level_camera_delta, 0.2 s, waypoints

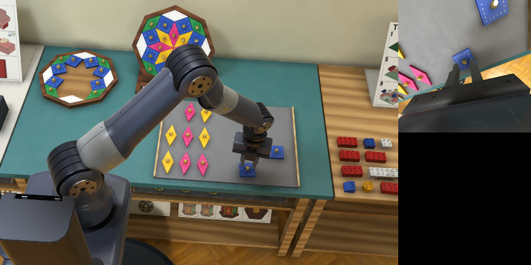R 200 1244 848, 0 100 0, 98 0 -21, 26. Base. Camera 1296, 3 79 61, 100 -4 0

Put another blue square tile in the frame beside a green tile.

R500511501 B500500500
